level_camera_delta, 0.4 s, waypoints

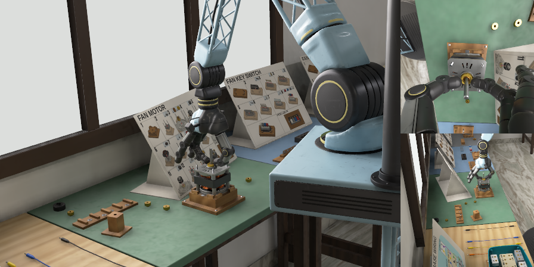R 1 598 1685, 0 100 0, -75 0 66, 18, tips 0 -23 158, 30 110 168, 0 18 160, -30 110 168. Base. Camera 1524, -2 29 96, 100 6 0

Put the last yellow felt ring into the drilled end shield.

R500501500500500500501t500499500i500500500m500501500r500500500 B500500500
